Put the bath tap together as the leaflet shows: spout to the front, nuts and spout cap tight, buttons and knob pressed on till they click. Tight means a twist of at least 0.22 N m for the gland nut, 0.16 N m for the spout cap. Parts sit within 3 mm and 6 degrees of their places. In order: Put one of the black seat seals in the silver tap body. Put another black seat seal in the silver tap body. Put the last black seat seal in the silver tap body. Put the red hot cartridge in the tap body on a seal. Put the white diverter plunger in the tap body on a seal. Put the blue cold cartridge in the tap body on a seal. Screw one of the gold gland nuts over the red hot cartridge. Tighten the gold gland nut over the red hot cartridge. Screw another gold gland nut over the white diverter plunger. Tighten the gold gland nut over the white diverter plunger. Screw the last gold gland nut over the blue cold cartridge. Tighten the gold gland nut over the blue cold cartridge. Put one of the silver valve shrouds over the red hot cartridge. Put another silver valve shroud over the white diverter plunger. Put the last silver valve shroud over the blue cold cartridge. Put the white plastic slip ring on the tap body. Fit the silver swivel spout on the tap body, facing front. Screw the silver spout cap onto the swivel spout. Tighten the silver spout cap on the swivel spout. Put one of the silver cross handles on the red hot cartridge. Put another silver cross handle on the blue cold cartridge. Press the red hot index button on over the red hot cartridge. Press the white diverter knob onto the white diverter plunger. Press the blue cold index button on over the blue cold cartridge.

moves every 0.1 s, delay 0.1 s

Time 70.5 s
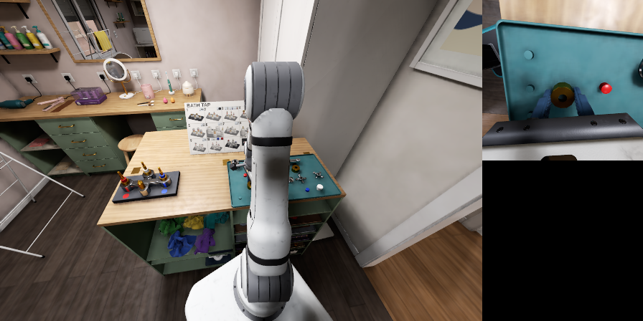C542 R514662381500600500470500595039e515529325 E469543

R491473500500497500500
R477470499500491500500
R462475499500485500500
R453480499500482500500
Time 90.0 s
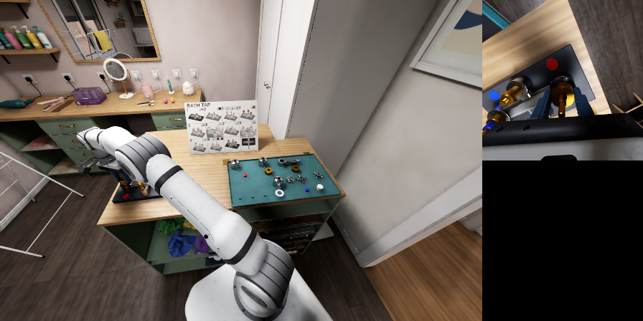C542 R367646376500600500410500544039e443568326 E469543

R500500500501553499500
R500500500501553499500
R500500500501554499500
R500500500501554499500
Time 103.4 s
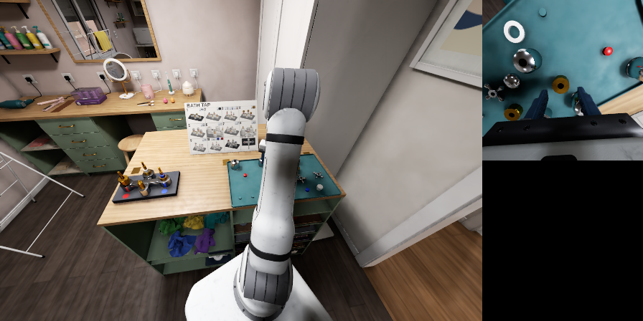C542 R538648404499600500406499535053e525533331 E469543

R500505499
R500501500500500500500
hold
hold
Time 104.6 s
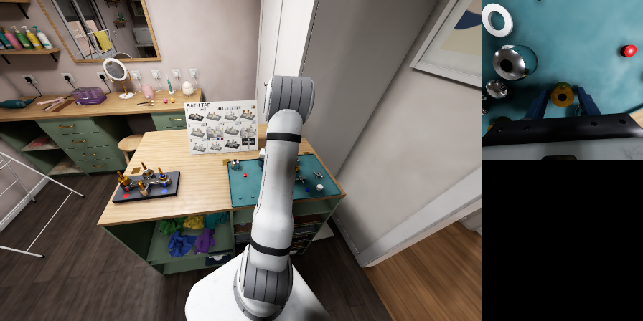C542 R539662404500600500406500534053e527538339 E469543

hold
R500499500500500500477
hold
hold
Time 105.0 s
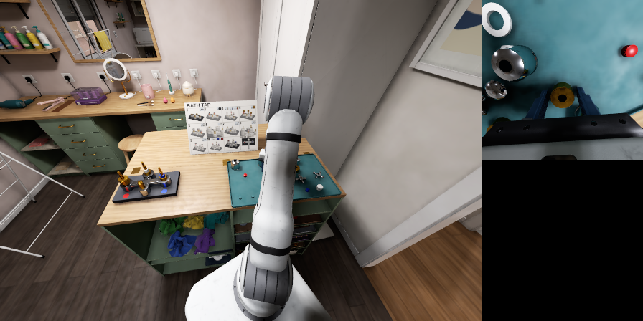C542 R539662404500600500406500534046e527538339 E469543

hold
hold
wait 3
R497486499
R491473499500498500500
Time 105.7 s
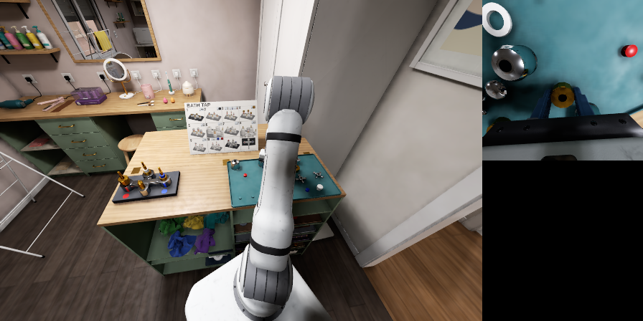C542 R539662404500600500406500534039e527537338 E469543

R476471497500495500500
R460478497500493500500
R450484496500492500500
R448488495500491500500
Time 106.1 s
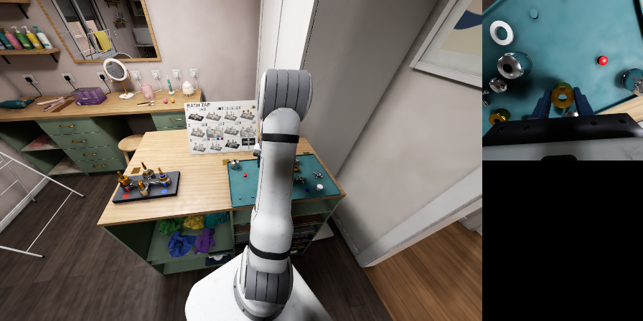C542 R526651403500600500404500527039e519532331 E469543

R448490495500491501500
R448490495500491501500
R448489495500490500500
R448489495500490500500
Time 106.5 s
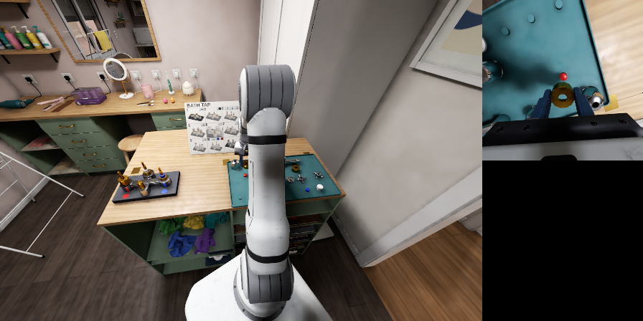C542 R506647401500600500401500515039e512531328 E469543

R448490496499491501500
R448490496499491501500
R448489496500491501500
R448489495500491500500
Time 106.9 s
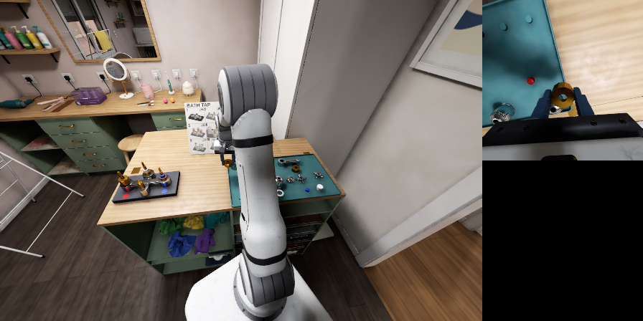C542 R483642399500600500400500500039e503530326 E469543

R448490495500491500500
R447490496500491501500
R448489496500491501500
R448489496500490501500
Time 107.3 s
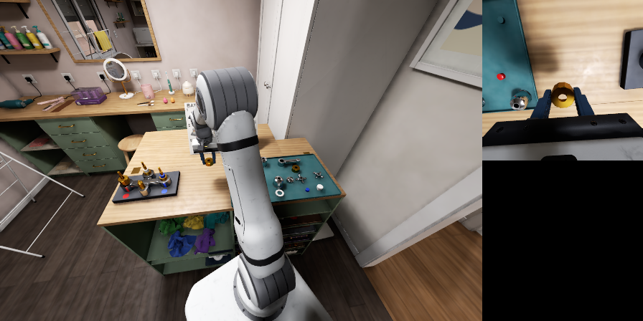C542 R457637397500600500401500485039e492532325 E469543

R448490496500490500500
R448490496500491500500
R448490495500491501500
R448489495500491501500
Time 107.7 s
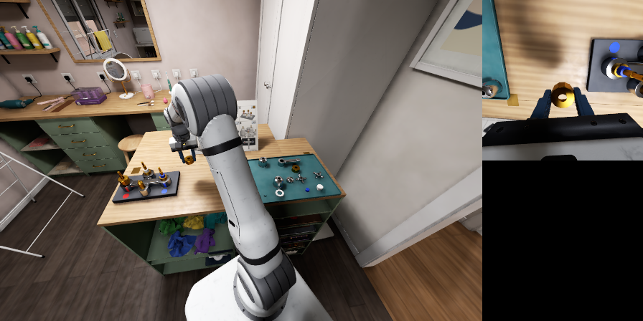C542 R434633395501600500404500471039e482536326 E469543

R448490495500491500500
R447490496500491500500
R447490496500491501500
R449489495500491501500
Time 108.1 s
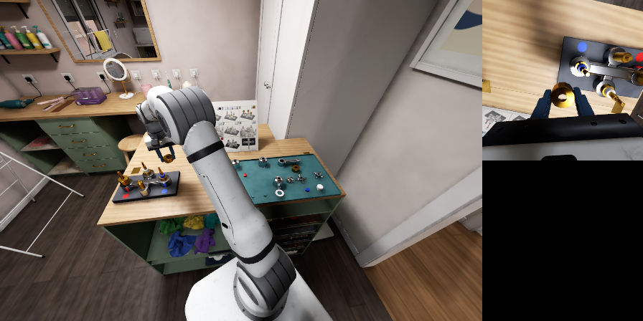C542 R411628393501600500409501458039e470544328 E469543

R453490495500491501500
R458492496500492500500
R466496498500494500500
R474499498500496501500
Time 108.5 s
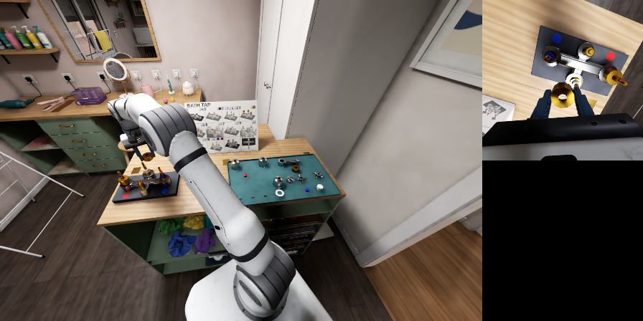C542 R391625391501600500415500447039e458554330 E469543

R486503498500498501500
R495506499
hold
hold
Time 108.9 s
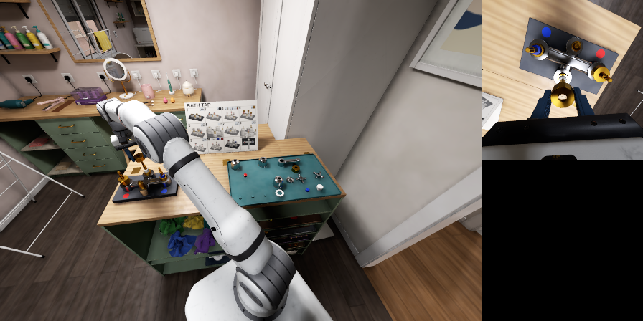C542 R386626391500600500417500445039e456557331 E469543

R501499500
hold
R500501500
R500509500
R501519500
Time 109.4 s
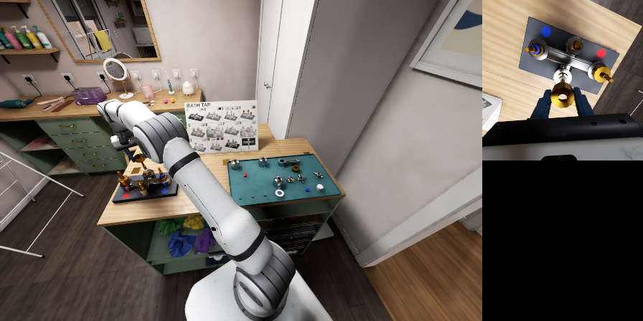C542 R386627391500600500417500445039e456557331 E469543

R501528500
R500532499
R500528499
R500521500
